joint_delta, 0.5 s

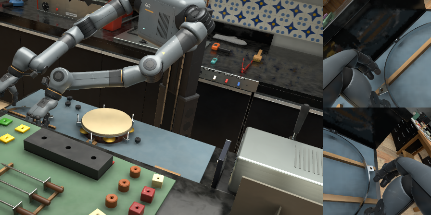R joints 50 26 -51 51 34 -45 39, 758 -194 45, 1 0 -100, 100 1 1, 56, tips 16 10 124, 27 83 125, 6 83 125, -13 40 67. L joints 51 8 -53 48 10 -62 72, 722 44 46, 2 1 -100, -96 -28 -2, 56, tips 17 -11 124, 27 -83 125, 6 -83 125, -13 -40 67. Torso joints 869. Base. Camera 1190 1119 815, -64 -60 -48, -73 67 14

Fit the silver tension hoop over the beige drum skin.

R499476493471485518511499t500500500i500501500m500500500r500500500 L514467487435498535512501i500499501m500500500r500500500 B500500500
